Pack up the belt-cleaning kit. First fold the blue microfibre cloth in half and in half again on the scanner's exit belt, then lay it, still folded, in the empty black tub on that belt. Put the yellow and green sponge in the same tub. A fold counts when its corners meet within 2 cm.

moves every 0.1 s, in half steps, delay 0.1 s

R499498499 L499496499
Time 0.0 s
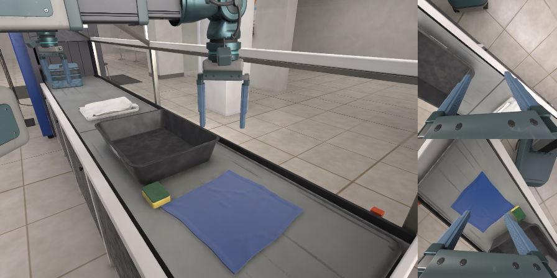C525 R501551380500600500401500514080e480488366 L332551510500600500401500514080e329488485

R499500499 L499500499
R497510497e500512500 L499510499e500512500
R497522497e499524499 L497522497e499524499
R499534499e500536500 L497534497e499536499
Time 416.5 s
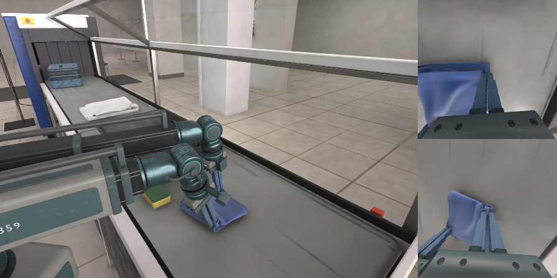C525 R495625380523594524435533432006e458565352 L502627421513598514569481570005e470565401

hold
hold
hold
hold
L500488497509500489500
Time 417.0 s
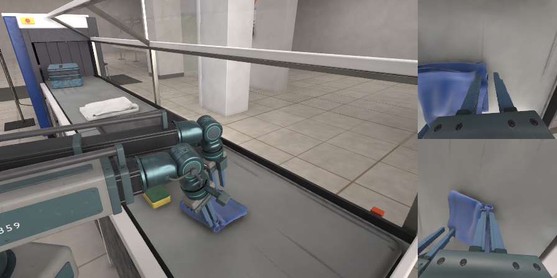C525 R495625380523594524435533432006e458565352 L502627421513598514569481570028e470565401

L503480495520500480500
L505478493520500480500
L504482496515500487500
L501488499507500493500
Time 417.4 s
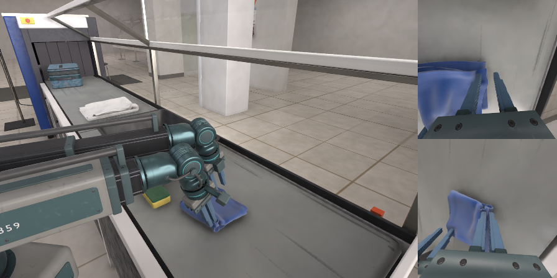C525 R495624380523594524435533432006e458565352 L503624421525594525565465567028e464565394

hold
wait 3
R497498500
R497500500 L499498499
hold
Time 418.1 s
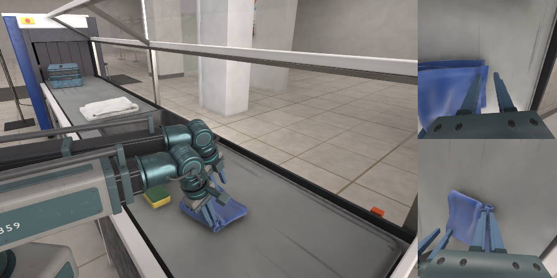C525 R495625380523594524435533432006e458565352 L503624421526593527565463566028e463565393

R499498499
hold
hold
L499504496491500508500
L499514493482500516500
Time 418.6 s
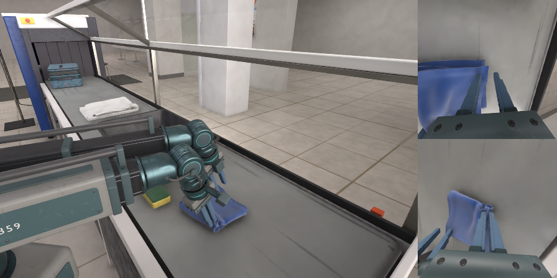C525 R495625380523594524435533432006e458565352 L503624420526593526565464567028e463565393

L500514494480500520500
L499512496479500521500
L497508497479500521500
L499504499479500521500
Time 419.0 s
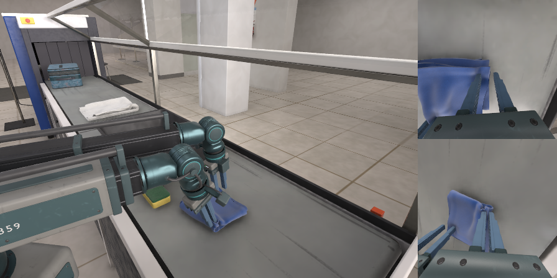C525 R495625380523594524435533432006e458565352 L503628419511599511569484571028e472565400

L497500497482500516500
L497498497488500511500
L497496497494500505500
hold
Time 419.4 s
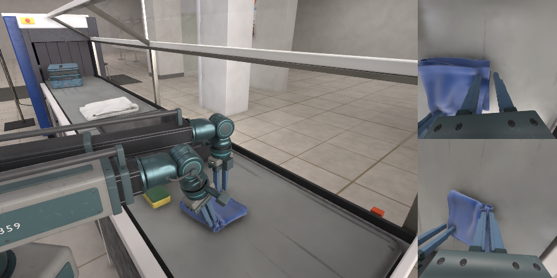C525 R495625380523594524435533432006e458565352 L503628419501600501570499572028e480565407

hold
L497498497
R499502499 L497500497
L497502497
hold
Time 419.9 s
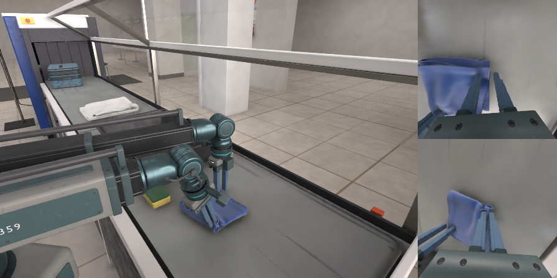C525 R495625380523594524435533432006e458566352 L503629419500600500570500572028e480566408

hold
hold
L499498499500500500492
L497498497
hold
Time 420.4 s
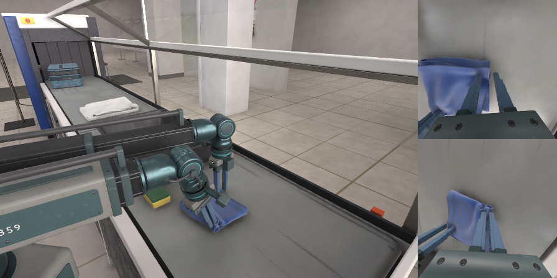C525 R495625380523594524435533432006e458566352 L503629419500600499570501572028e481566408

hold
L500498500503500497492
R499498501 L501498501
L501498501501500499494
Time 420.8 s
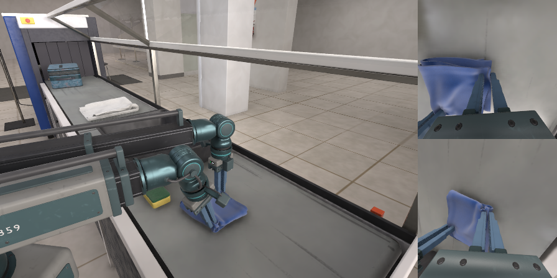C525 R495625380523594524435533432006e458566352 L502629419499600500570501571015e480566408

hold
L500498503500500497496
hold
L500498503503500497497
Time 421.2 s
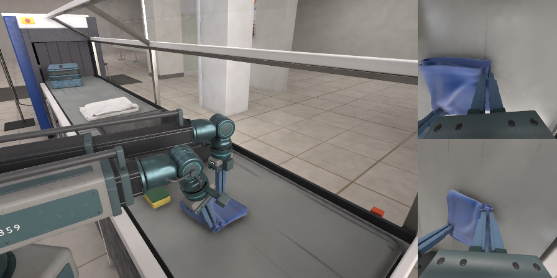C525 R495625380523594524435533432006e458566352 L502629419500600499570501571006e480566408

hold
hold
L499498501
L496498498
L495498497
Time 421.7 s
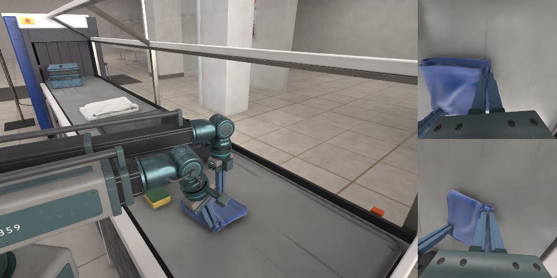C525 R495625380523594524435533432006e458566352 L502629419500600500570500571004e480566407

L493498495
L492498494
L491498492
hold
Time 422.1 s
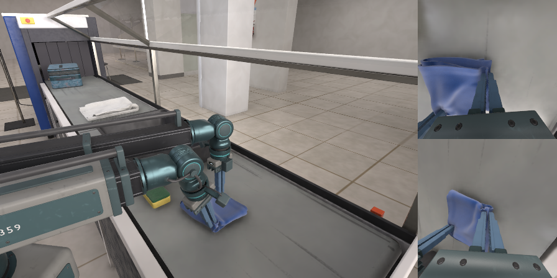C525 R495625380523594524435533432006e458566352 L502629418501600500570499571004e479566407

hold
hold
L495496497510500491500
L495492497521500479500
L495486497527500473500
